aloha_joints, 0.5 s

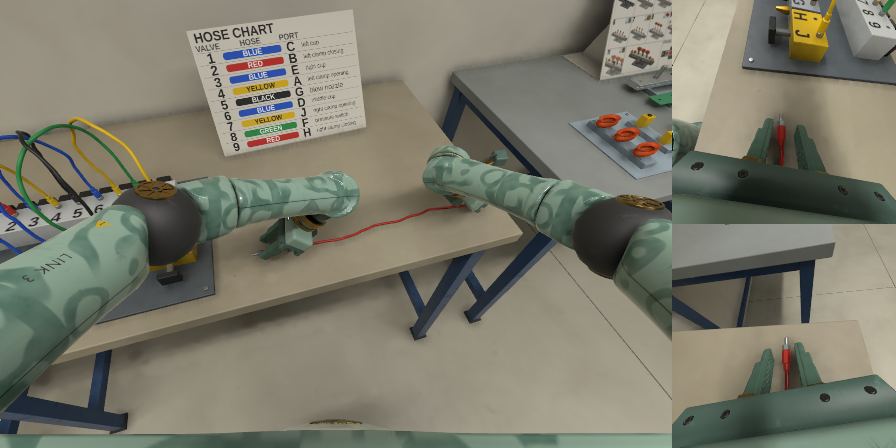R joints 66 20 -89 49 57 -92 -42, 615 -342 24, 31 -64 -71, -90 -44 0, 30. L joints 70 -2 -105 49 110 -133 24, 475 147 25, -8 70 -71, 99 11 0, 31. Torso joints 414. Base. Head 0 53. Camera 117 0 583, 60 0 -80, 0 -100 0
[1.222, -0.041, -1.833, 0.852, 1.913, -2.321, 0.414, 0.28, 1.152, 0.354, -1.556, 0.856, 0.987, -1.614, -0.731, 0.27, 0.414, 0.000, 0.000, 0.000, -0.002, 0.928]

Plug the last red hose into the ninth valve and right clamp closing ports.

[1.205, -0.051, -1.832, 0.829, 1.879, -2.293, 0.390, 0.28, 1.142, 0.336, -1.562, 0.822, 0.971, -1.585, -0.738, 0.27, 0.414, 0.000, 0.000, 0.000, -0.002, 0.928]
